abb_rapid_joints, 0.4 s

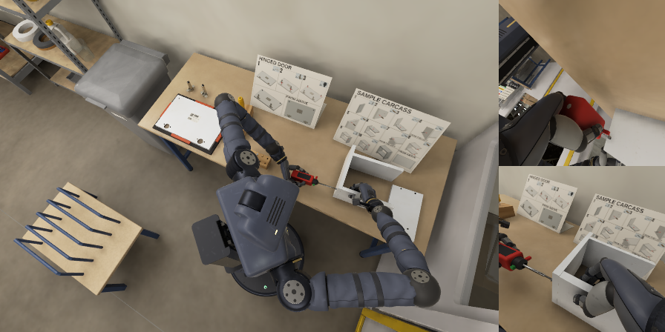R joints 102 23 -133 98 -27 7 152, 488 26 113, -26 31 -91, 64 76 8, 9, tips 15 33 124, 20 57 125, 3 56 125, -13 54 121, -28 52 109. L joints 57 84 -112 124 -2 24 -82, 330 181 96, 70 -71 -2, 56 54 63, 25, tips 41 -27 121, 17 -72 125, 3 -62 122, -12 -65 121, -28 -67 109. Torso joints 720. Base. Camera 39 -175 1282, 5 41 -91, 92 -37 -11
T_ROB_R: MoveAbsJ [101.8,22.9,-133.4,97.9,-26.6,6.9,152.5], vmax, fine, tool0;
T_ROB_R: g_MoveTo 8.9;
T_ROB_R: Set_thumb [14.7,32.5,123.5];
T_ROB_R: Set_index [20.2,57.2,125.2];
T_ROB_R: Set_middle [3.2,55.6,124.7];
T_ROB_R: Set_ring [-12.9,53.9,121.2];
T_ROB_R: Set_little [-28.3,52.3,109.0];
T_ROB_L: MoveAbsJ [57.2,84.3,-112.2,124.4,-1.6,23.6,-82.5], vmax, fine, tool0;
T_ROB_L: g_MoveTo 25.3;
T_ROB_L: Set_thumb [41.3,-27.1,120.9];
T_ROB_L: Set_index [16.6,-72.4,124.9];
T_ROB_L: Set_middle [3.3,-62.4,122.0];
T_ROB_L: Set_ring [-12.2,-65.5,121.5];
T_ROB_L: Set_little [-27.7,-66.7,109.3];
Set_torso [719.9];
Set_base [0.0,0.0,0.0];

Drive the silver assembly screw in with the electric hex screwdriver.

T_ROB_R: MoveAbsJ [100.3,22.0,-133.6,97.8,-26.6,6.5,152.5], vmax, fine, tool0;
T_ROB_R: g_MoveTo 0.0;
T_ROB_R: Set_thumb [22.0,79.1,95.6];
T_ROB_R: Set_index [19.7,30.0,111.3];
T_ROB_R: Set_middle [4.7,42.1,117.9];
T_ROB_R: Set_ring [-11.8,47.5,118.5];
T_ROB_R: Set_little [-26.8,50.6,108.4];
T_ROB_L: MoveAbsJ [58.3,82.6,-111.6,124.4,-2.4,21.8,-81.4], vmax, fine, tool0;
T_ROB_L: g_MoveTo 10.4;
T_ROB_L: Set_thumb [24.0,-68.3,101.7];
T_ROB_L: Set_index [20.0,-42.7,115.5];
T_ROB_L: Set_middle [4.0,-56.2,120.8];
T_ROB_L: Set_ring [-12.1,-65.4,121.5];
T_ROB_L: Set_little [-27.6,-66.6,109.3];
Set_base [0.1,0.0,0.0];
